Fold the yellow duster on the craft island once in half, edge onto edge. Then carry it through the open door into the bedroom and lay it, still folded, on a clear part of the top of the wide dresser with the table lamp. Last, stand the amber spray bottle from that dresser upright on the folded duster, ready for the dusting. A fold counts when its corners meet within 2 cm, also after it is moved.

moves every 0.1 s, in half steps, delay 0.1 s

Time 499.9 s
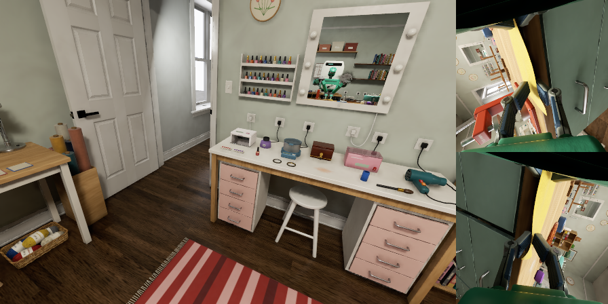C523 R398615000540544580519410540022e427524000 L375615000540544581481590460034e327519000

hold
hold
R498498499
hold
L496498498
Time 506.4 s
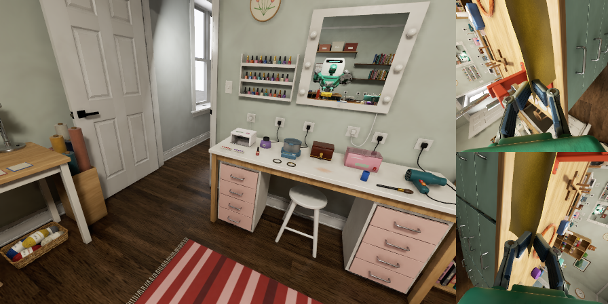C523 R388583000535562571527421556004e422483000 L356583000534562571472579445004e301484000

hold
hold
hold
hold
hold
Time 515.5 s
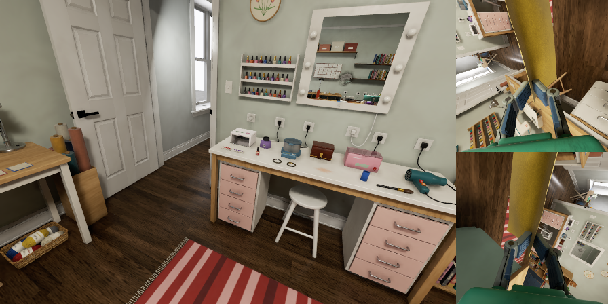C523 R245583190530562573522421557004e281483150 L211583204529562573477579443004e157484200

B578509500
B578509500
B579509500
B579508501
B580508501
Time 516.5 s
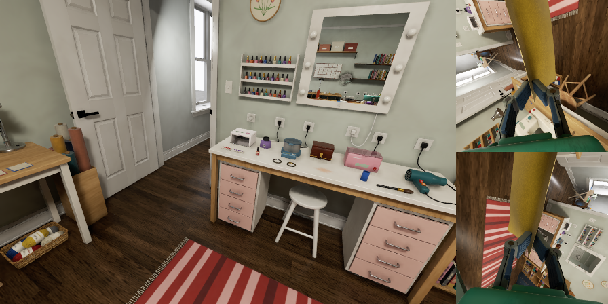C523 R267583271529562573522421557004e303483231 L233583284529562573477579443004e179484280

B578508500
B577508500
B576508500
B574508501
B573509501
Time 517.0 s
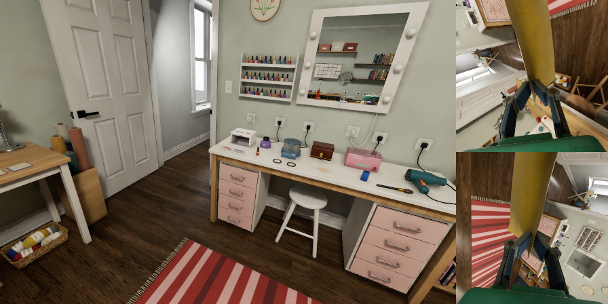C523 R278583309529562573522421557004e314483269 L244583323529562573477579443004e190484319

B571508500
B571508500
B569507500
B566507500
B564507500
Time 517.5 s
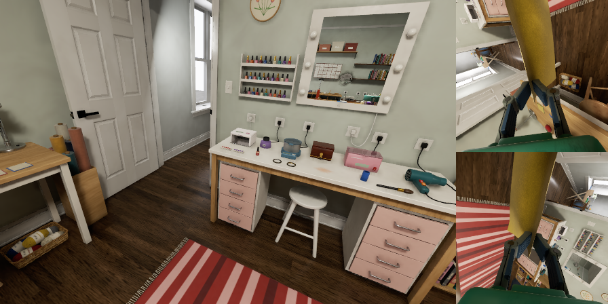C523 R287584345529562573522421558004e324483305 L254583358529562573477578443004e199484354

B562507500
B560506500
B557506500
B555506500
B552506500
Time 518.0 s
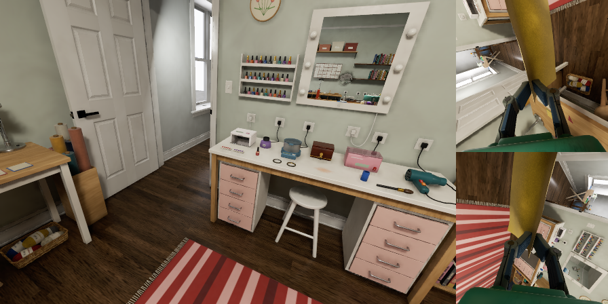C523 R296583374529562573522421557004e332483334 L262583388529562573477579443004e208484384

B550506501
B546505501
B544505500
B540504500
B538504500
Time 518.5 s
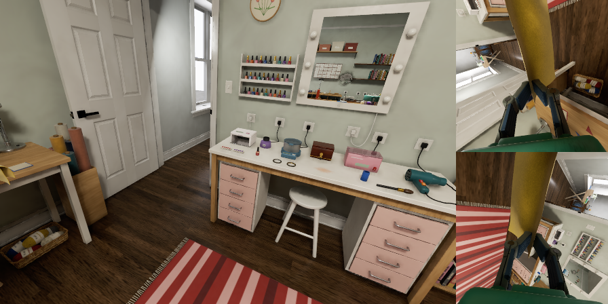C523 R302583400529562573522421557004e338483358 L269583413528562573477579443004e214484407

B534503500
B531503500
B527503500
B524503500
B520503500
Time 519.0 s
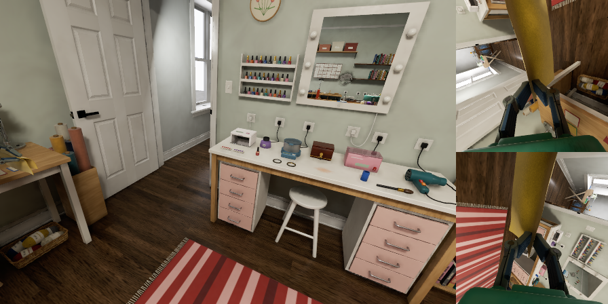C523 R306583413529562573522421557004e342483373 L272583426528562573477579443004e218484422

B517502500
B514501500
B510501500
B506501500
hold
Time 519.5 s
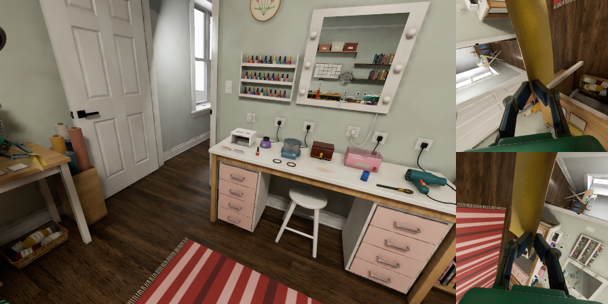C523 R308584419529562573522421558004e344483379 L274583433528562573477579443004e220484429

hold
hold
hold
hold
hold
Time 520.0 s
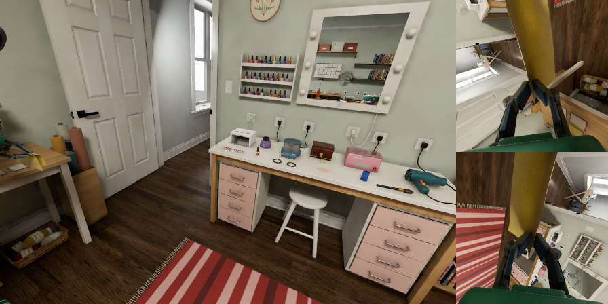C523 R308583419529562573522421557004e344483379 L274583432528562573477579443004e220484429

hold
hold
hold
hold
hold
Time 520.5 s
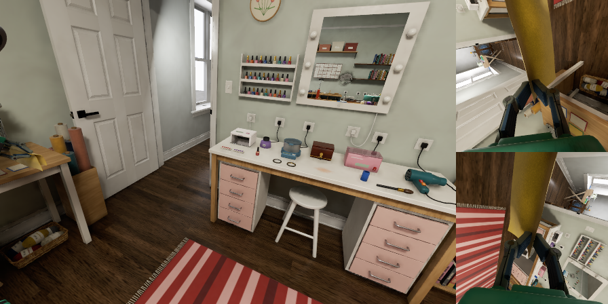C523 R308583419529562573522421557004e344483379 L274583432528562573477579443004e220484429

hold
hold
hold
hold
B501500500
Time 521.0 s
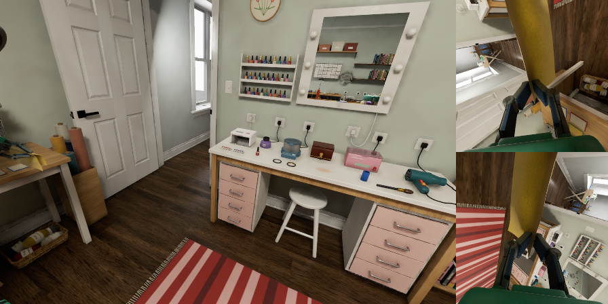C523 R308583419529562573522421557004e344483379 L274583432528562573477579443004e220484429

B503500500
B507500501
B512500501
B516499502
B521499502
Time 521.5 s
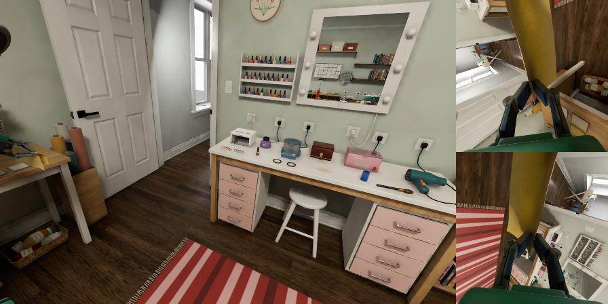C523 R309583424529562573522421557004e346483384 L276583438528562573477579443004e221484433

B525499503
B529500503
B533499503
B537499504
B541499505
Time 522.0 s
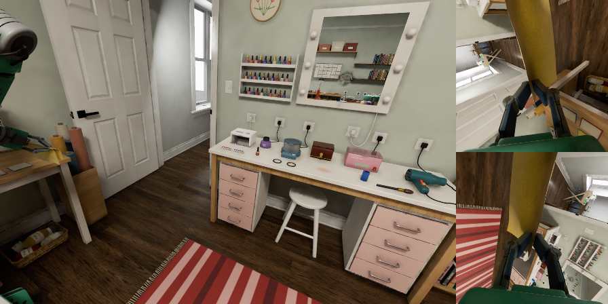C523 R314583438528561574521421558004e351484399 L280583451527562574478579442004e226484447

B544499505
B548499505
B552499505
B555499505
B558498506
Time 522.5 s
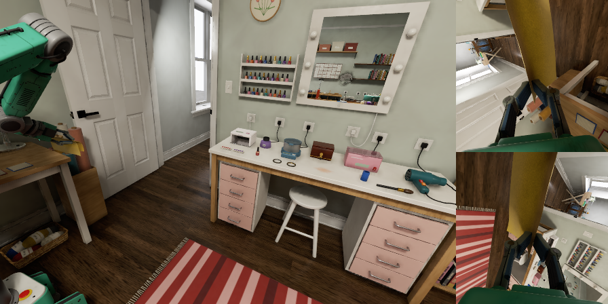C523 R322583463527562574520421558004e359483425 L288583475526562574479579442004e233484470

B561498507
B564499507
B566499507
B568499507
B571498507
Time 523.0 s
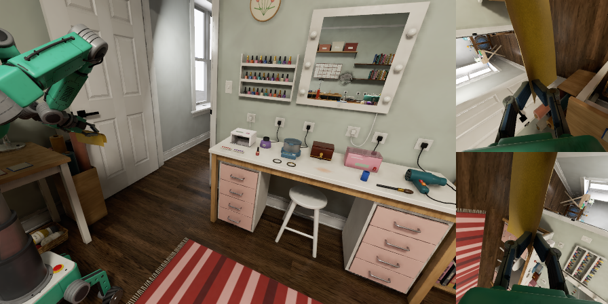C523 R331583496525562575519421559004e370483458 L297583507524562575480579441004e243484501

B573498508
B575498508
B576499508
B577499508
B578499508
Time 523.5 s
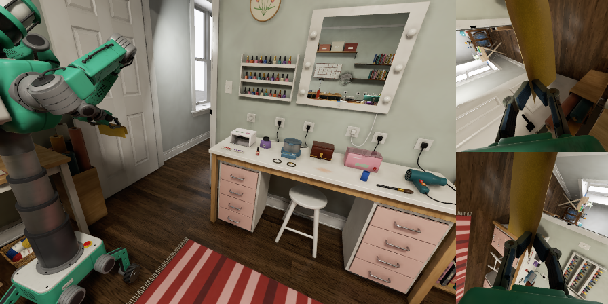C523 R342583538523562576517421559004e381483498 L307583548522562576482579441004e252484536

B579498508
B580498508
B579498509
B579498509
B579498508
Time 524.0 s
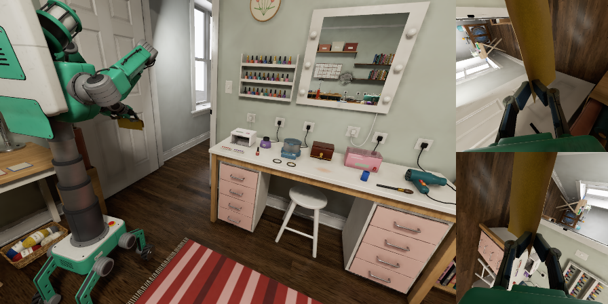C523 R350583575520562576515421560004e391483540 L315583584520562576484579440004e262484574

B579499508
B578499508
B577499508
B575498508
B573498508
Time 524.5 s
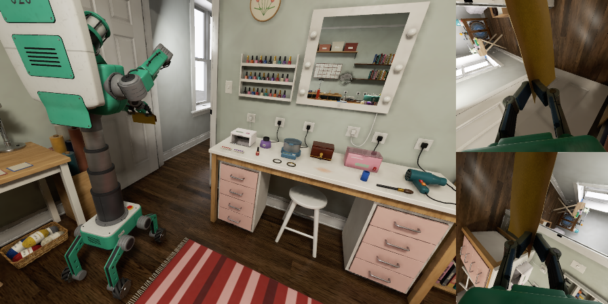C523 R359583619518562577513421560004e400483581 L323583627517562577486579440004e270484612

B572498508
B571499507
B568499507
B565499507
B563498507
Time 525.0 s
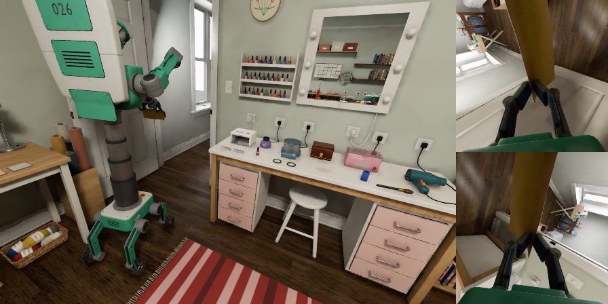C523 R365584655516562577512421561004e407483619 L329583662515562577487578439004e276484646

B560498506
B557498506
B553499506
B551499505
B548499505
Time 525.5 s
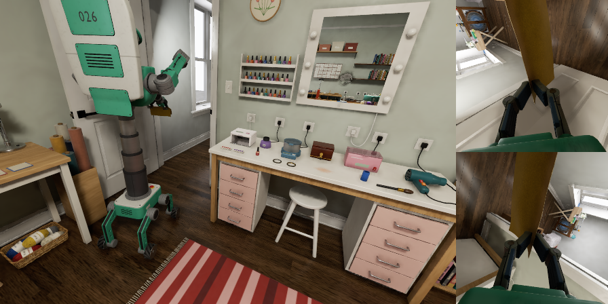C523 R369583684514562577511421561004e412483649 L333583690514562577488579439004e280484673

B544499505
B539499504
B535499503
B532499503
B528500503
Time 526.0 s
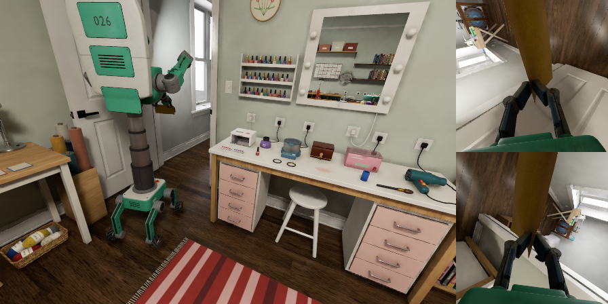C523 R371583701513562578510421561004e415483670 L335583707513562578489579439004e283484692

B523500503
B519500502
B515499502
B511499501
hold
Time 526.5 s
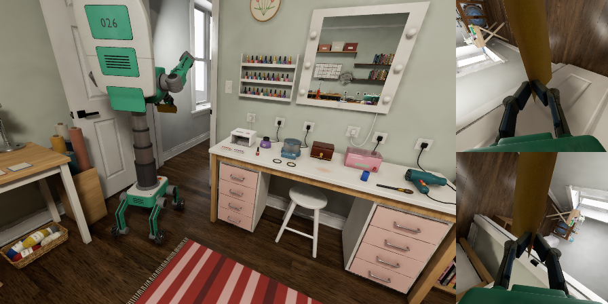C523 R372583711513562578509421561004e416483680 L336583717512562578490579439004e284484701

B503501499
B507504497
B515509492
B524515487
B532521483
